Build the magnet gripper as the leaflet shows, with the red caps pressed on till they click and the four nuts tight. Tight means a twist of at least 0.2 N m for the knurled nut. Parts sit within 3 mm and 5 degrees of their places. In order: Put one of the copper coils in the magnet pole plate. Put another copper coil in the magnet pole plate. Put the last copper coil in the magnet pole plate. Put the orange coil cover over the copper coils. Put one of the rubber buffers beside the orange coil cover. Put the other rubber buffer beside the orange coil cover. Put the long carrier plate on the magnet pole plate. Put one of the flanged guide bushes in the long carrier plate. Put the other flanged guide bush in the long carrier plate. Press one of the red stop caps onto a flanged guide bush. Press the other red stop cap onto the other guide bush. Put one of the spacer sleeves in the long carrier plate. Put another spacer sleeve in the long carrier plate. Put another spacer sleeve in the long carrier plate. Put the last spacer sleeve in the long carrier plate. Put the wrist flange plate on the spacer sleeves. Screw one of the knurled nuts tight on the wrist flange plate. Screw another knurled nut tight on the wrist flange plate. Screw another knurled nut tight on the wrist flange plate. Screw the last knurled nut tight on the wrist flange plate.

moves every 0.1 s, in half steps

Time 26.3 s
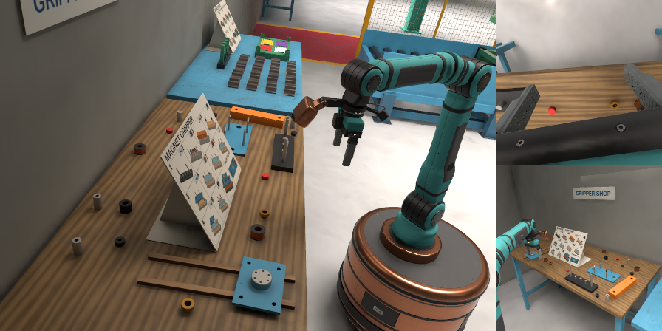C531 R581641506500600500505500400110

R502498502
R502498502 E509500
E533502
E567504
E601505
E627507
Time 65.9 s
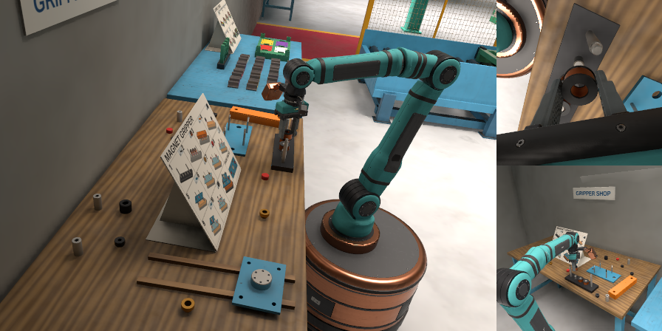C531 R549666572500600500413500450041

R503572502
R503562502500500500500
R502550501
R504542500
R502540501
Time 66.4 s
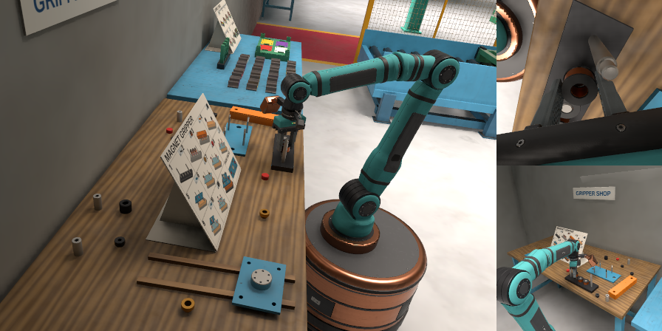C531 R550678572500600500413500450041

R503540499
R502528501
hold
R502502501
hold
hold
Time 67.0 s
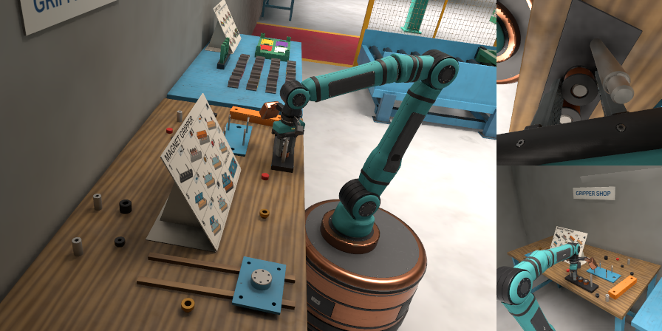C531 R550683573500600500413500450041

R502500501500500500537
hold
hold
hold
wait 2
R503486499
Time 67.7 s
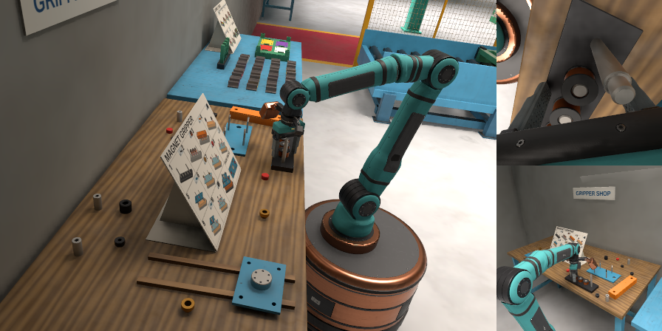C531 R550683573500600500413500450078

R503464499
R500446504500498500500
R495440513500496500500
R484434532500488500500
R472426556500480500500
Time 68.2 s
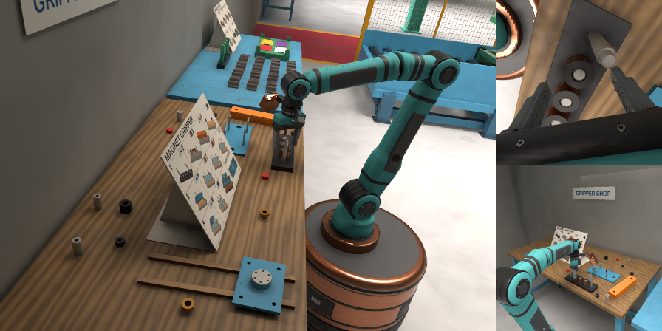C531 R549674574500600500414500448078

R460422581500472500500
R451430602500466500500
R446448618500464500500
R441468627502462501500
R439484633502462501500
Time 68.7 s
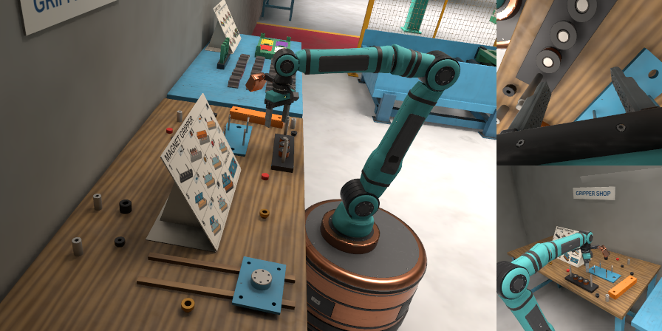C531 R539661594500600499428500430078

R441496635501464501500
R442506638503464500500
R446510638503464500500
R449514638503464500500
R449516640503464501500
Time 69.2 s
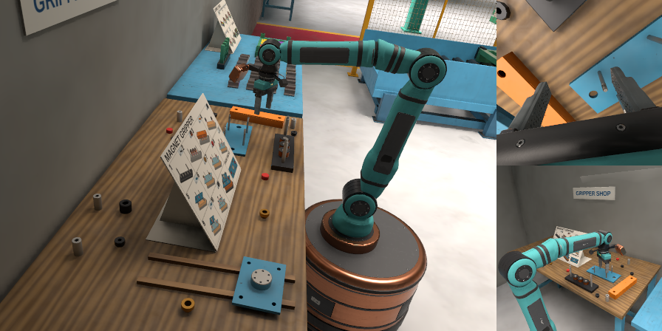C531 R527662622500600500449500414078

R450518639501464502500
R449518640503462501500
R453518632502464499500
R457516619502468499500
R468520591502476499500
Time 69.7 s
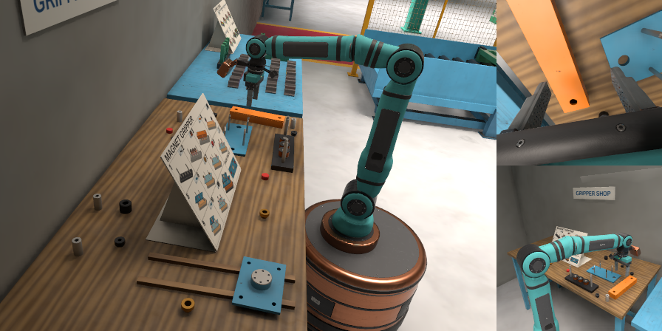C531 R517665649501600500472500404078

R479526558
R491526529502492501500
hold
R500508502
R500502498500500500500
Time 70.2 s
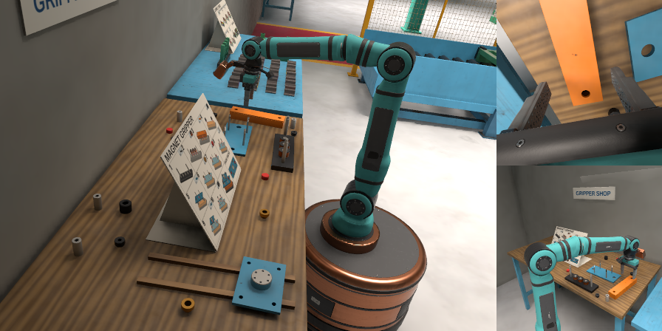C531 R514670657500600500479500402078

hold
R502498498
R502500498
R504520499
R504544499
